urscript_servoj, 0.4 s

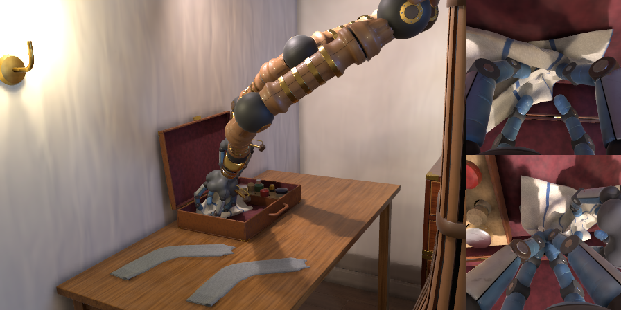R joints -49 80 118 86 111 59 95, 739 -124 918, 15 8 -98, 79 59 17, 0, tips 0 -6 182, 11 0 183, -1 13 180, -10 3 181. L joints 22 60 -111 75 30 -47 30, 786 -7 826, 51 -14 -85, -46 78 -41, 56, tips 0 38 179, 38 0 179, 0 -38 179, -38 0 179. Torso joints 523. Base. Camera -35 1590 1484, 40 -88 -25, -92 -40 -5
servoj([-0.8491, 1.3905, 2.0600, 1.4977, 1.9345, 1.0263, 1.6659]) # right
rq_move(255) # right
set_thumb([0.000, -0.006, 0.182]) # right
set_index([0.011, 0.000, 0.183]) # right
set_middle([-0.001, 0.013, 0.180]) # right
set_ring([-0.010, 0.003, 0.181]) # right
servoj([0.3776, 1.0462, -1.9398, 1.3006, 0.5188, -0.8213, 0.5217]) # left
rq_move(182) # left
set_thumb([0.000, 0.038, 0.179]) # left
set_index([0.038, 0.000, 0.179]) # left
set_middle([0.000, -0.038, 0.179]) # left
set_ring([-0.038, 0.000, 0.179]) # left
set_torso([0.523])
set_base([0.000, 0.000, 0.0000])

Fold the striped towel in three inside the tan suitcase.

servoj([-0.8607, 1.3990, 2.0614, 1.5191, 1.9339, 1.0316, 1.6587]) # right
set_thumb([0.000, 0.024, 0.162]) # right
set_index([-0.033, 0.000, 0.150]) # right
set_middle([0.000, -0.025, 0.151]) # right
set_ring([0.031, 0.000, 0.149]) # right
servoj([0.3781, 1.0457, -1.9402, 1.3002, 0.5184, -0.8204, 0.5213]) # left
set_middle([0.000, -0.037, 0.179]) # left
set_ring([-0.037, 0.000, 0.179]) # left
set_base([0.000, 0.000, -0.0002])
